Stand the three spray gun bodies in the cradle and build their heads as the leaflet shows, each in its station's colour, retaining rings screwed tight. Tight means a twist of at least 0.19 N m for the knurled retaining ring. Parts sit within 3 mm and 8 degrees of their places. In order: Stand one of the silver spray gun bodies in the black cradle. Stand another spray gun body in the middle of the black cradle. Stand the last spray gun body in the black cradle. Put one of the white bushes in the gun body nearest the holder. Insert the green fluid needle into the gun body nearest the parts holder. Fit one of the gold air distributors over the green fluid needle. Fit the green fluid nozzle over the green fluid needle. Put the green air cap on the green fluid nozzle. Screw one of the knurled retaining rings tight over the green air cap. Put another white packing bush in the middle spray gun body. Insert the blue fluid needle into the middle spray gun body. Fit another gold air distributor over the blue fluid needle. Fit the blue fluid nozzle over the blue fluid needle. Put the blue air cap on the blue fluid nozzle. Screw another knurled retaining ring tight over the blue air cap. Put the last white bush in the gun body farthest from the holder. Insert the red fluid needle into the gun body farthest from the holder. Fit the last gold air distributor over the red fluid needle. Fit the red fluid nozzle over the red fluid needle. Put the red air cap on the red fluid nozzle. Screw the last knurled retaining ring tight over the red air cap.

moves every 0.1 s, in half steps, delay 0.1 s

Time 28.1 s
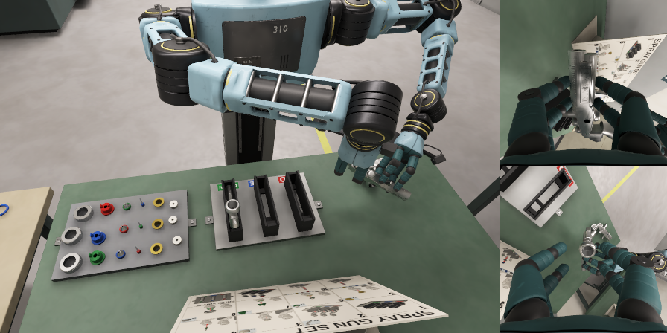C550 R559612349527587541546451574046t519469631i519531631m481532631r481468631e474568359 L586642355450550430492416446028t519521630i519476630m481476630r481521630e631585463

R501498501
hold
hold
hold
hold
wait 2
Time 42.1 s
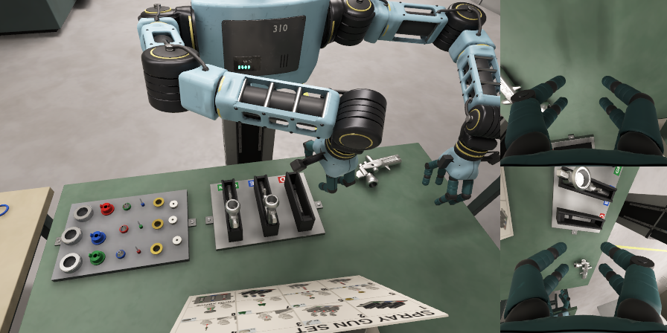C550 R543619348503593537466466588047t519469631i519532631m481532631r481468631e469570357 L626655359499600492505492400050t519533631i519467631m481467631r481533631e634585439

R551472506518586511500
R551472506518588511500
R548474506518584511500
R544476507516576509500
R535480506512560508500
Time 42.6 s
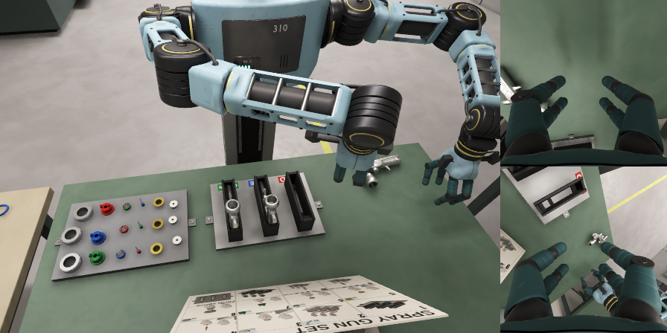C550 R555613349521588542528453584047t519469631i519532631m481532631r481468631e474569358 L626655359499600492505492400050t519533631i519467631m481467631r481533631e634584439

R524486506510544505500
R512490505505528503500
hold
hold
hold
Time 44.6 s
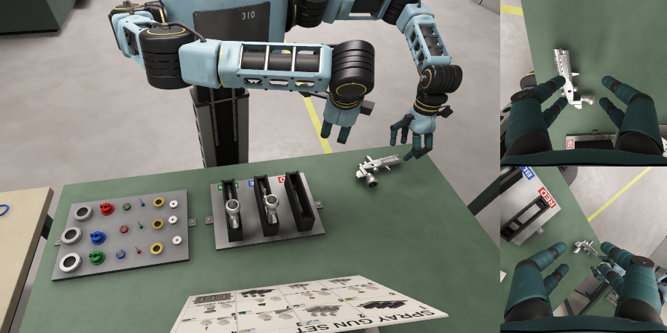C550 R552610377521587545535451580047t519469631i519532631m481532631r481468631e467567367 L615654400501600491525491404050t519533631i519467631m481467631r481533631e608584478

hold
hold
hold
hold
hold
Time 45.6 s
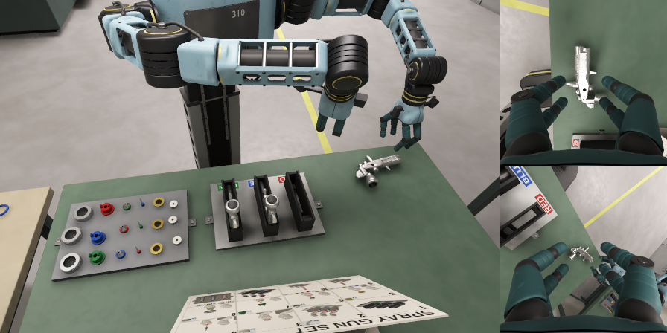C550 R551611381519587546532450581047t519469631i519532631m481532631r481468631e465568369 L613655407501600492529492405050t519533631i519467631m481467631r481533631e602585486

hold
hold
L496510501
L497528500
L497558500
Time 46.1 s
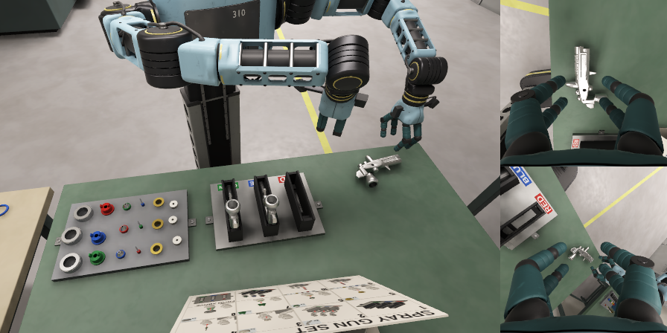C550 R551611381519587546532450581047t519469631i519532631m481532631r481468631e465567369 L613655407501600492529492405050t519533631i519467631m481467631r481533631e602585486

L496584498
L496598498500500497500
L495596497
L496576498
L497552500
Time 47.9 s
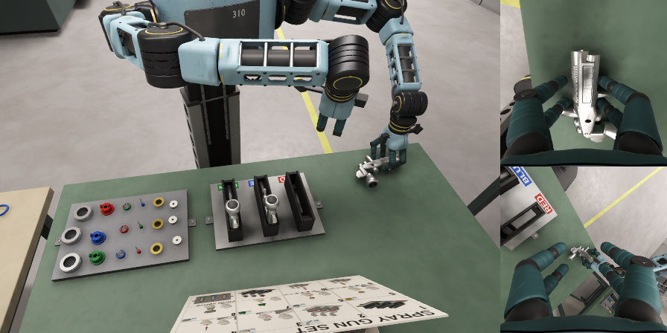C550 R551611381518587546532450581047t519469631i519532631m481532631r481468631e465568369 L613679406502600492529492405041t519527631i519470631m481471631r481528631e602591479

Lt500501500i500505500m500505500r500495500
Li500505500m500505500r500495500
Li500505500m500501500r500501500
Li500505500r500501500
Lt500488497i500518495m500518494r500481494
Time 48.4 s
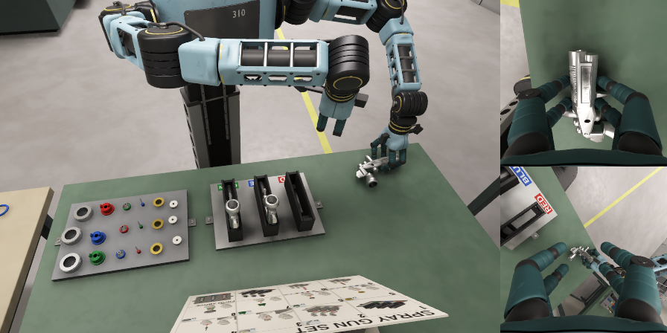C550 R551611381518587546532450581047t519469631i519532631m481532631r481468631e465568369 L613679406502600492529492405036t519527631i519475631m481475631r481525631e602591479

Lt500476491i500534484m500535483r500464483
Lt500468485i500544472m500545471r500453470
Lt500470486i500544472
L499492501t500471486m500544472r500455471
L499478501
L494452500497500500500
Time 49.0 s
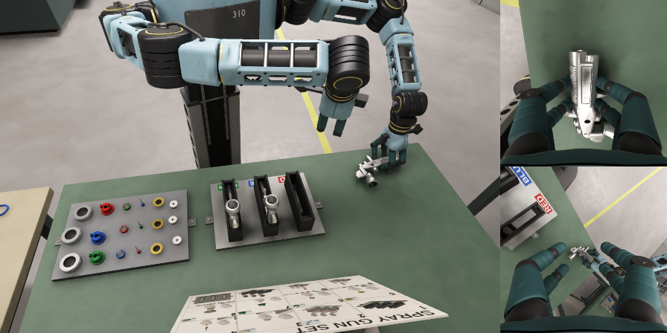C550 R551611381518587546532450581047t519469631i519532631m481532631r481468631e465568369 L613679406502600492529492405028t519522630i519478631m481478631r481522631e602591479

L490418498493502501500
L475396496483506502500
L454394490468512507500
L436408485454518509500
L426428480447522510500
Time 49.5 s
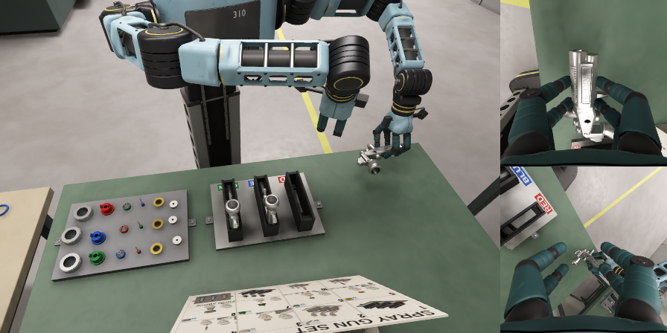C550 R551611381518587546532450581047t519469631i519532631m481532631r481468631e465567369 L608662404500598480525481405028t519522630i519478631m481478631r481522631e601586487

L422444479444524512500
L418454477441526512500
L418456477441526512500
L418456477441524512500e479490543
L418456477441524512500e482500534
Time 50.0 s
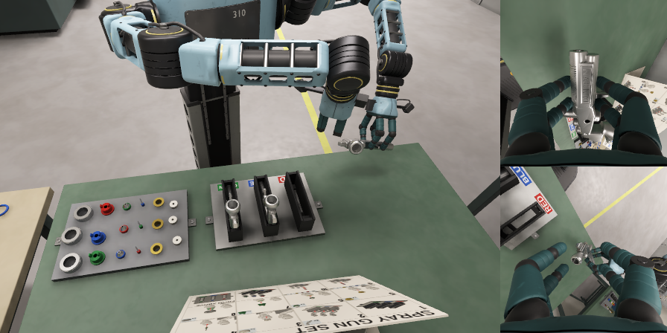C550 R551611381518587546532450581047t519469631i519532631m481532631r481468631e465568369 L591651398486581443512445418028t519522630i519478631m481478631r481522631e596580501

L418458477441524512500
L430462479447520510500
L447470483458514508500
L465480488473510506500
L479488495
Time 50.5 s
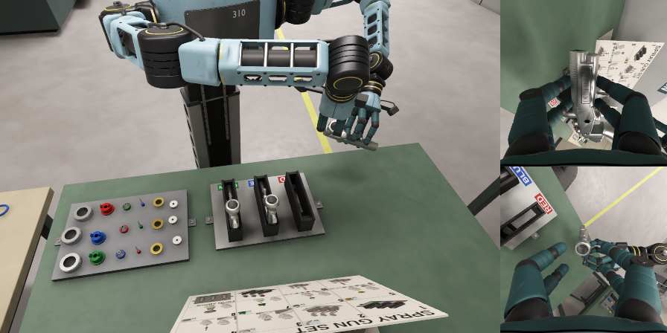C550 R551611381518587546532450581047t519469631i519532631m481532631r481468631e465568369 L576643393471554421506419442028t519522630i519478631m481477631r481522631e593581507

L490492498494502503500
hold
hold
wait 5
L494498503t500472487
hold
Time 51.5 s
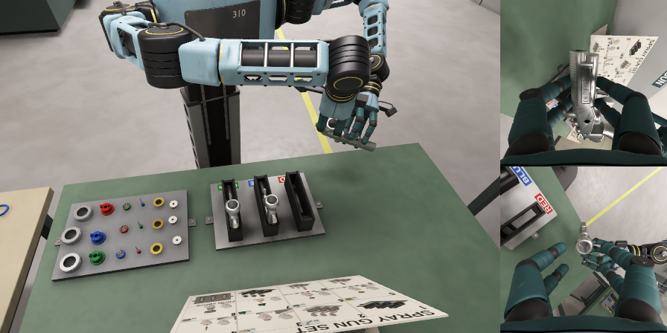C550 R551611381518587546532450581047t519469631i519532631m481532631r481468631e465568369 L575642393469550419506416446028t519522630i519478631m481477631r481522631e593582507

hold
L496496501
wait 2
R498508507t500504500i500496500m500495500r500505500
R502522514t500508499i500487498m500487498r500512498
R507542526499498499500t500503500i500496500m500496500r500504500
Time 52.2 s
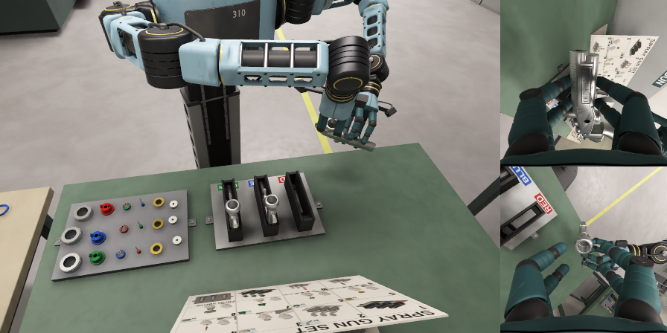C550 R552612382519587546532450581043t519471631i519530631m481530631r481470631e465568369 L574642393469550419506416446028t519522630i519478631m481477631r481522631e593582507

R511554533t500511497i500484496m500484496r500516496
R510552532t500498501i500503501m500503501r500497501
R506542524
hold
R498510507t500498500
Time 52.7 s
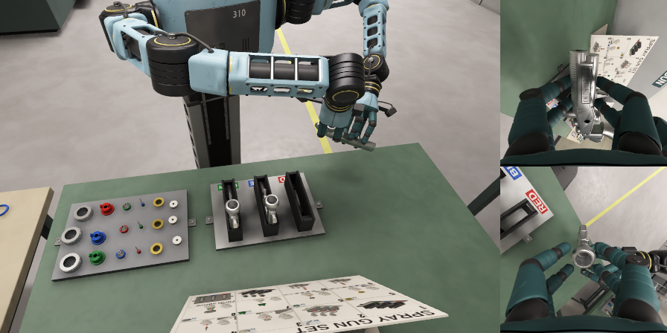C550 R554622387518587546531451581035t519474631i519524631m481524631r481475631e467572369 L575642393469550419506416446028t519522630i519478631m481477631r481522631e593582507

R497500503
hold
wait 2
R497500503t500505500i500494500m500495500r500505500
hold
Rt500505500i500494500m500495500r500505500
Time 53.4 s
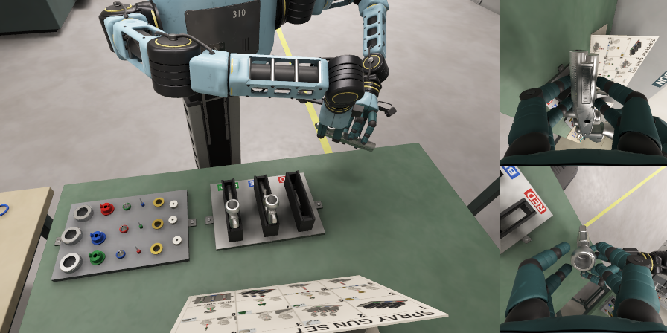C550 R554623388519587546531451581033t519475631i519524631m481525631r481475631e467572369 L574642393469550419506416446028t519522630i519478631m481477631r481522631e593582507

R496500501t500505500i500494500m500495500r500505500
Rt500505500i500494500m500495500r500505500
Rt500505500i500494500m500495500r500505500
Rt500505500i500494500m500495500r500505500
Rt499500500i500499500m500495500r500505500
Rt500501500i500497499m500498500r500502500
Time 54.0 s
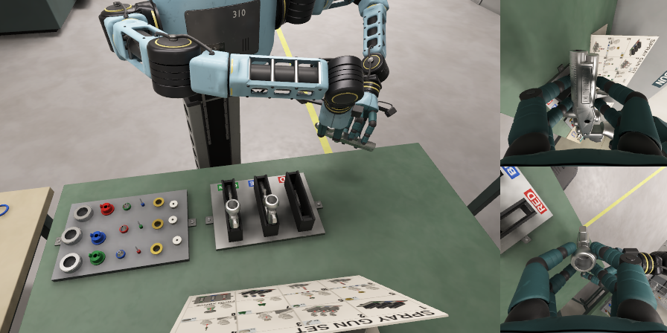C550 R554623388519587546531451581017t519483631i519516632m481517631r481482631e467573369 L575642393469550419506416446028t519522630i519478631m481478631r481522631e593582507

Rt500512495i500479491m500481492r500519492
Rt500522489i500467481m500469482r500531482
Rt500522489i500467480m500468481r500532481
Ri500469481r500532481
Rt499522488i500464475m500465476r500536476 Lt500479492i500535481m500536481r500464481
Rt498524486i500461471m500462472r500539472 Lt500493498i500513496m500513496r500486496
Rt498525485i500460469m500461470r500540470 Lt500501500i500499500m500499500r500501500
R494496500500500500500 Lt500503500i500497500m500497500r500503500
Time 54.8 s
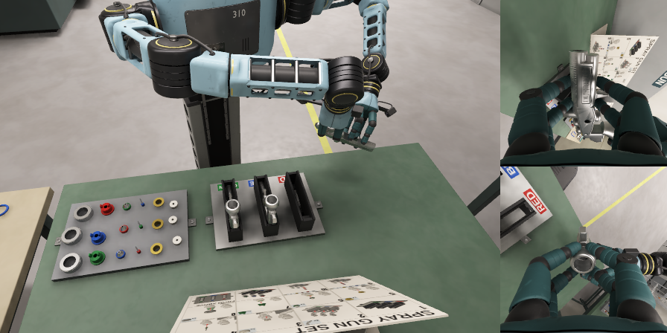C550 R554624388518587546531451581005t520489628i519510630m481511630r481487630e467573369 L574642393469550419506416446029t519523630i519477631m481477631r481523631e593582507

Lt500504500i500495500m500495500r500504500
R496496501 Lt500509501i500491500m500491500r500509500
Rt497521488i500466474m500468476r500537474 Lt500507501r500508500
Rt497523486i500463470m500465472r500540470 Li500495500r500505500
Lm500498500
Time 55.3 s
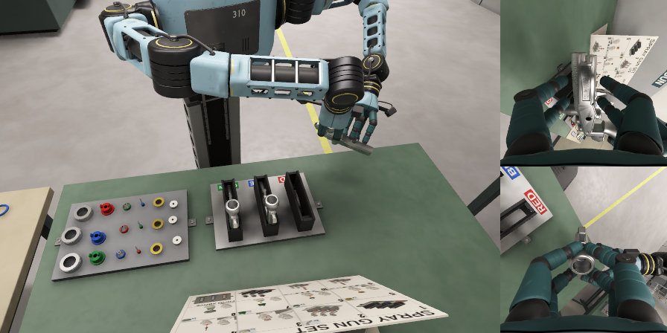C550 R554624388518587546531451581000t521491628i519508629m481508629r481488630e468573370 L574642393469550419506416446046t519532631i519469631m481469631r481531631e593582507

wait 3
L497498503
L499492511
L504484523
L512464540
R496496501500498497500 L517444552
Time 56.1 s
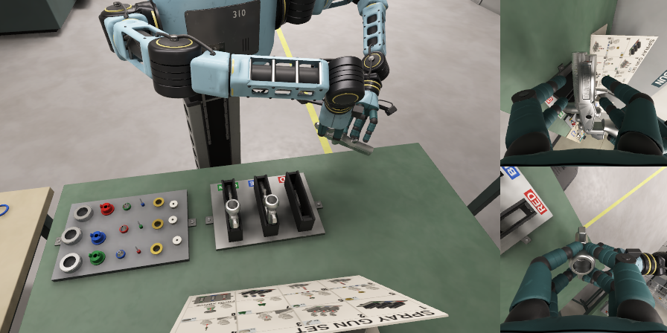C550 R554624388518587546531451581000t521492628i519508629m481508629r481488630e468573370 L575641394469550419506416446049t519533631i519467631m481467631r481533631e592582509

R493496495499490496500 L519422548506498497500
R491498490496480496500 L519410537516494497500
R487502477492462491500t497521488i500465473m500467475r500537473 L530428527536486495500
R485504465489446488500t497516492i500471481m500473482r500531481 L545456527553478493500e503454489
R483506457485430484500t497515492i500472482m500474483r500530482 L555482529564474491500
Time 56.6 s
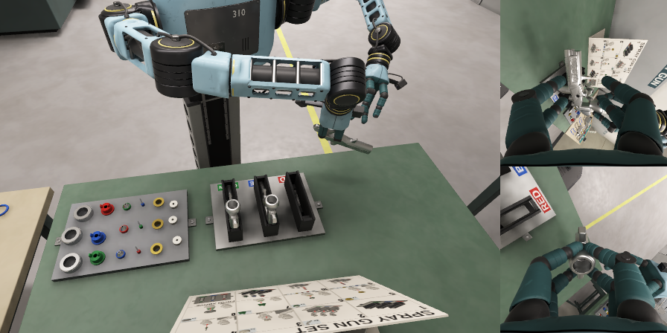C550 R553624386515588546521452585000t521492628i519508629m481508629r481488630e469573370 L580626403472558423507421439049t519533631i519467631m481467631r481533631e583575519

R480508454484422482500t497518490i500469478m500471480r500533478 L559494530569470487500
R477508453481420482500t497521488i500465474m500467476r500537474 L561500532570468486500
R476506452481418482500t497523486i500463470m500464472r500540470 L561500532570468486500
R476506452481418482500 L559500530569468487500
R476506452483418483500 L554500527564472488500
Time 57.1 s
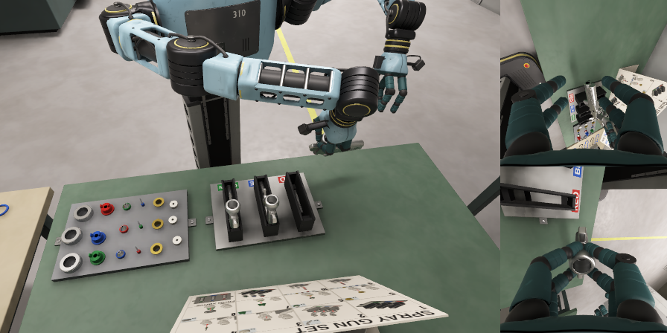C550 R549626376501592540466463586000t521492628i519508629m481508629r481488630e475575375 L593625411491590457518459411049t519533631i519467631m481467631r481533631e590571510

R477506453483418483500 L541502522550478490500
R474506453483418483500 L527502516536484492500
R473506455481416482500 L512500511522490494500
R472506453483418481500
R472506453484418482500
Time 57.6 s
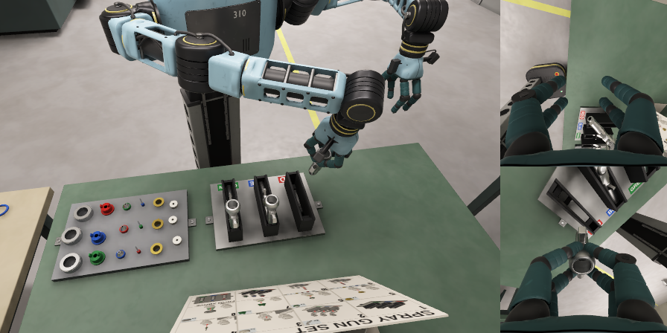C550 R545628364492596525417480552000t521492628i519508629m481508629r481488630e476575377 L603626416501599490530490405049t519533631i519467631m481467631r481533631e598576498

R474506453484420482500
R476506455483422483500
R477504459484428485500 L499500501
R481502469489444488500
R484500479493460493500
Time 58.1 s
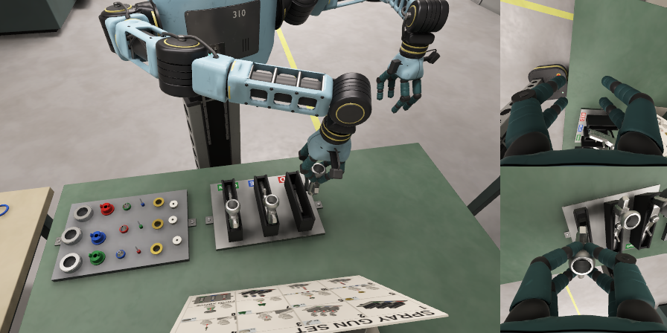C550 R540630354495600508400495497000t521492628i519508629m481508629r481488630e469573371 L603626416502600492531491405049t519533631i519467631m481467631r481533631e598577497

R491498490496478496500
Rt497521487i500465473m500467475r500537473
Rt497516492i500472481m500474483r500531481
Rt497515492i500473482r500530482
hold
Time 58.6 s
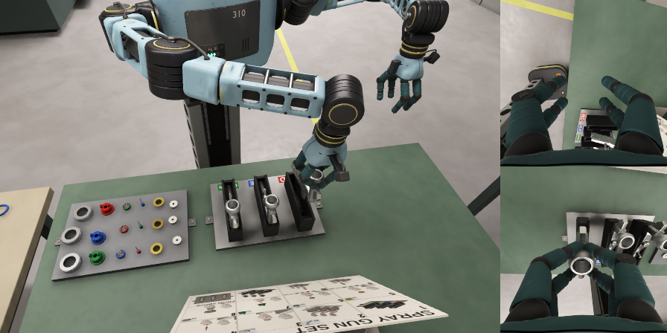C550 R539631350497600504402498479000t521491628i519508629m481508629r481488630e466573368 L603626416502600492531491405049t519533631i519467631m481467631r481533631e598577497

Rm500475484
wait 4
R496494501501500499500 L499498501
hold
hold
hold
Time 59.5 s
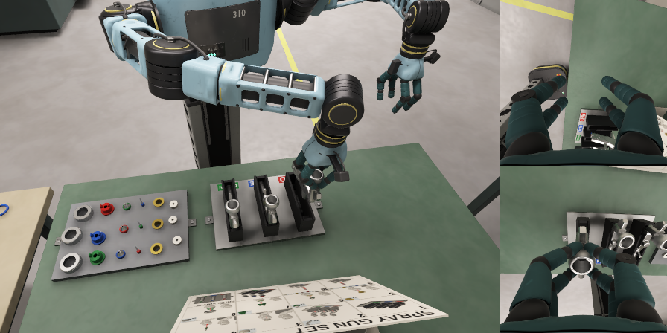C550 R539630350497600504402498479000t521491628i519508629m481508629r481487630e466573368 L603626416502600492531491405049t519533631i519467631m481467631r481533631e598577497

R494504503
R494512503
R493520501
R494524500501502499500
R494534500
R496544501
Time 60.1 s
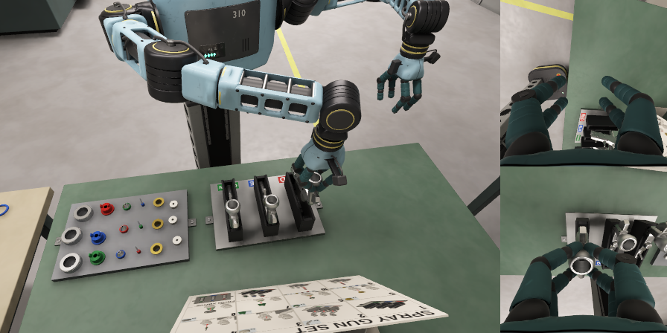C550 R539634350497600504402498479000t521491628i519508629m481508629r481487630e466574368 L603626416502600492531491405049t519533631i519467631m481467631r481533631e598577497

R497552503
R497554503
R497548503
R494538503t497517491i500471480m500473482r500532480
R496530501t497515492i500473482m500474483r500530482
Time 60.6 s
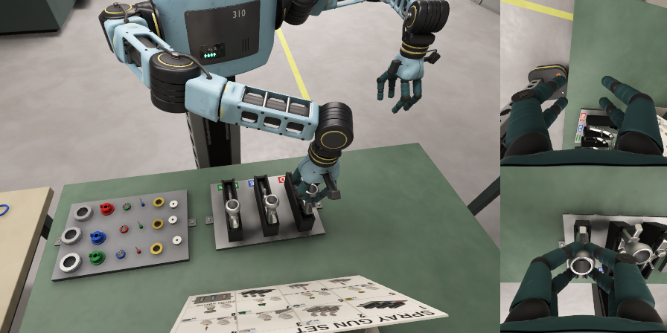C550 R539645350498600505402499480000t521491628i519508629m481508629r481487630e466580368 L603626416502600492531491405049t519533631i519467631m481467631r481533631e598577497

R496524501
hold
R497504503
Rt497517491i500471480m500473482r500532480
Rt497515492i500473482m500474483r500530481
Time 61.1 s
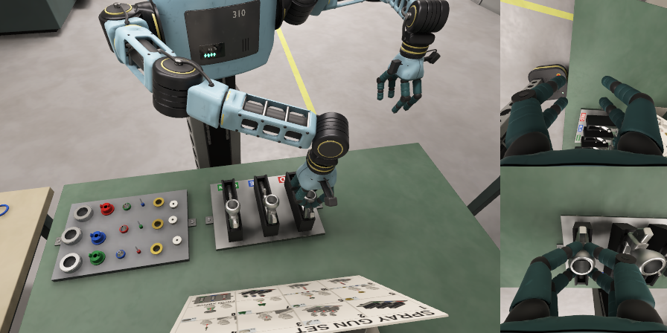C550 R539650350498600505402499480000t521491628i519508629m481508629r481487630e466582368 L603626416502600492531491405049t519533631i519467631m481467631r481533631e598577497

R496500501t497517491i500471481m500473482r500532480
Rt497519489i500468477m500469478r500535476
Rt497522487i500464472m500466474r500539472
Rt497523486i500463470m500465472r500540470
Rt497521488i500465474m500467475r500537473
Rt498518490i500469478m500471479r500534477
Rt498509495i500480487m500481488r500523486
Rt498492501i500503499m500504499r500501498
Rt498479503i500521502m500521502r500483501
Rt498476503i500525502m500524502r500481501
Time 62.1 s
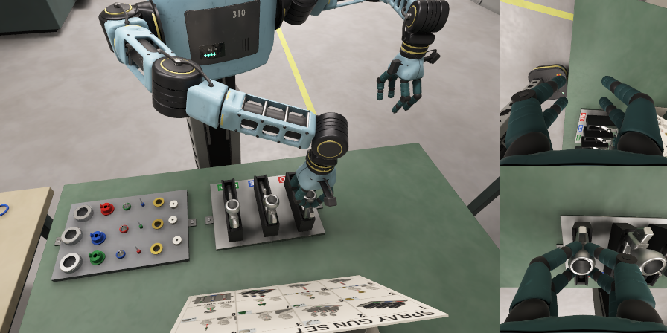C550 R538650350498600505402499480006t521488628i519510629m481510628r481486630e466583368 L603626416502600492531491405049t519533631i519467631m481467631r481533631e598577497

Rt499479502i500524501m500524502r500479501
Rt499492501i500511501m500511501r500490501
Rt499500500i500503500m500503500r500497500
R497496503i500498500r500501500
R497486503m500498500r500502500
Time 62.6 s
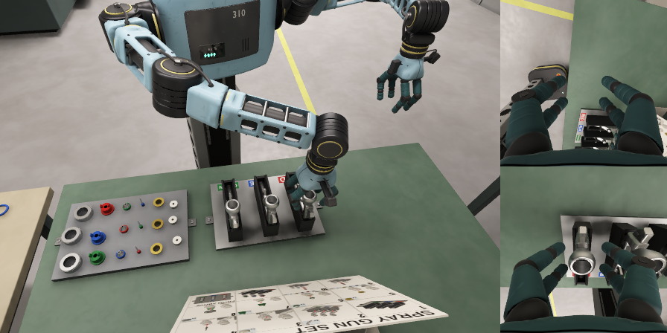C550 R538650350498600505402499480050t519467631i519533631m481533631r481467631e466583368 L603626416502600492531491405049t519533631i519467631m481467631r481533631e598577497

R494472500500498500500
R478452496500494497500
R454442490499486496500
R419454484496476496500e413456454
R389472478496466496500
